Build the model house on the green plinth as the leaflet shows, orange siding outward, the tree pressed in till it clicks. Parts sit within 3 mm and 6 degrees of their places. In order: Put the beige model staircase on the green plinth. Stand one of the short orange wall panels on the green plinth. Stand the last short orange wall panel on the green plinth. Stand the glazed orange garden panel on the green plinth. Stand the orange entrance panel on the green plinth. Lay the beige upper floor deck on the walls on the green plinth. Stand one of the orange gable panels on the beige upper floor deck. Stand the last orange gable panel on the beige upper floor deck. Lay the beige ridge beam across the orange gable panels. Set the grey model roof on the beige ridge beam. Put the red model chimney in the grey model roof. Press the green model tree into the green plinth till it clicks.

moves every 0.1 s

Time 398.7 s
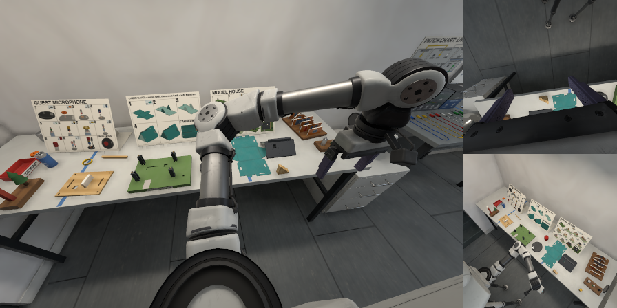C544 R573582316500600500402500478110e490555333

R500500500500500500491
R500503503500498500500e496497499
R499507509500494500476e490489496
R497513516500489500500e484482493
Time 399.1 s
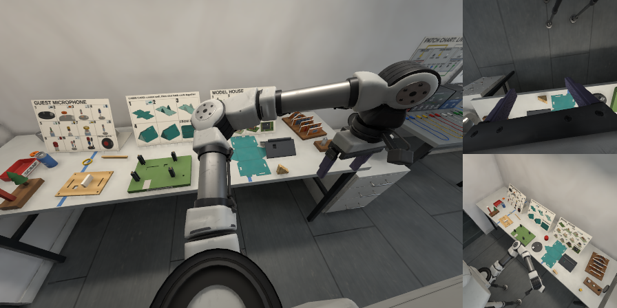C544 R572584319500600500404500473090e488554333

R496517521500486500471e482481492
R496520524500483500500e486490495
R496522527500482500479
R496523528500481500500
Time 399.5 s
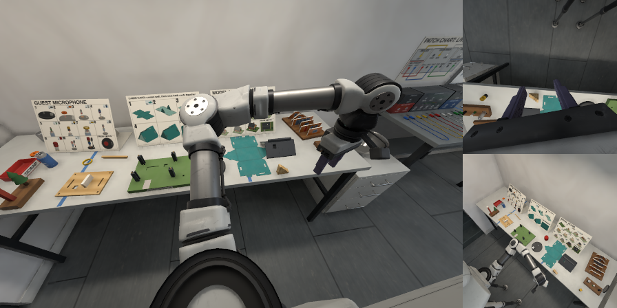C544 R571592329499600500413499451051e482549331

R496523528500481499490
R497522528500481499500
R496523528501481500500
R496523528501481500500
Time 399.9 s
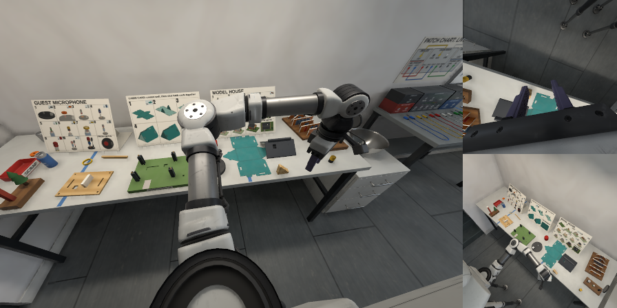C544 R569602340500600500429500429045e480553331

R496523528500481500500
R496523528500481500500
R496523528500481500500
R496523527501481500500
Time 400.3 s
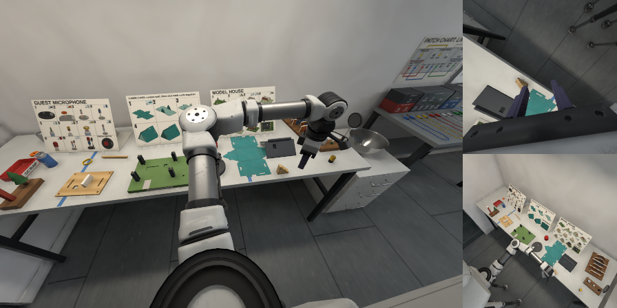C544 R567611352500600499451499413045e479557332

R496522528501481500500
R496522527500481500500
R497523528500481499500
R496523528501481500500
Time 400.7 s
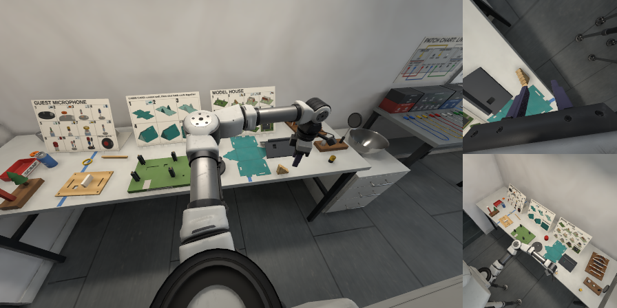C544 R566619361500600499472499404045e480561333

R496523528501481500500
R496523528500481500500
R496523528500481500500
R497522526501482500500
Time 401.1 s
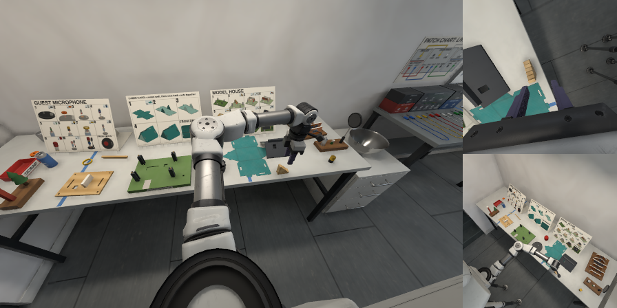C544 R564630374500600499503499400045e483566335

R497522523501484500500
R498522516501489500500
R499522508500495500500
R500517502
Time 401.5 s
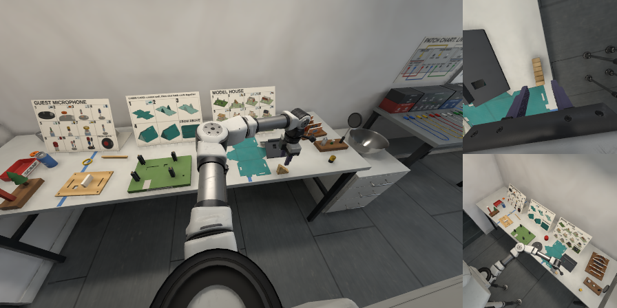C544 R563639380499600500516500401045e485571335

hold
hold
hold
hold
R500511501500499499500
